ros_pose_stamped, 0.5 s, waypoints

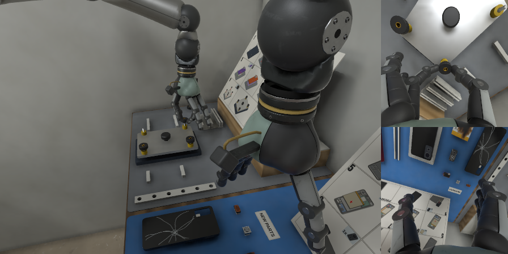R 398 -220 193, 0 0 -100, 0 100 0, 126, tips 0 -75 145, 23 74 147, 0 74 147, -23 74 147. L 547 239 77, -14 -4 -99, -28 96 0, 20, tips 0 21 145, 23 -85 141, 0 -17 146, -23 -85 142. Base. Camera 188 -349 464, 46 71 -53, 82 -57 -5
right_pose: {position: {x: 0.3976, y: -0.2201, z: 0.1934}, orientation: {x: 0.000, y: -1.000, z: 0.000, w: 0.001}}
right_gripper: {position: 0.1261}
right_thumb: {thumb_x: 0.0000, thumb_y: -0.0753, thumb_z: 0.1451}
right_index: {index_x: 0.0230, index_y: 0.0737, index_z: 0.1467}
right_middle: {middle_x: 0.0000, middle_y: 0.0737, middle_z: 0.1467}
right_ring: {ring_x: -0.0230, ring_y: 0.0737, ring_z: 0.1467}
left_pose: {position: {x: 0.5475, y: 0.2392, z: 0.0771}, orientation: {x: 0.141, y: -0.987, z: 0.012, w: 0.073}}
left_gripper: {position: 0.0204}
left_thumb: {thumb_x: 0.0000, thumb_y: 0.0213, thumb_z: 0.1451}
left_index: {index_x: 0.0230, index_y: -0.0845, index_z: 0.1414}
left_middle: {middle_x: 0.0000, middle_y: -0.0168, middle_z: 0.1461}
left_ring: {ring_x: -0.0230, ring_y: -0.0847, ring_z: 0.1417}
base: {forward: 0.0000, left: 0.0000, turn_left: 0.000}

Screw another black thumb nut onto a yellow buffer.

right_pose: {position: {x: 0.3976, y: -0.2195, z: 0.1934}, orientation: {x: 0.000, y: -1.000, z: -0.001, w: 0.001}}
right_index: {index_x: 0.0230, index_y: 0.0736, index_z: 0.1468}
right_middle: {middle_x: 0.0000, middle_y: 0.0736, middle_z: 0.1468}
right_ring: {ring_x: -0.0230, ring_y: 0.0736, ring_z: 0.1468}
left_pose: {position: {x: 0.5470, y: 0.2387, z: 0.0780}, orientation: {x: 0.141, y: -0.987, z: 0.012, w: 0.074}}
left_gripper: {position: 0.0054}
left_thumb: {thumb_x: 0.0000, thumb_y: 0.0151, thumb_z: 0.1431}
left_index: {index_x: 0.0230, index_y: -0.0792, index_z: 0.1447}
left_middle: {middle_x: 0.0000, middle_y: -0.0083, middle_z: 0.1432}
left_ring: {ring_x: -0.0230, ring_y: -0.0789, ring_z: 0.1450}
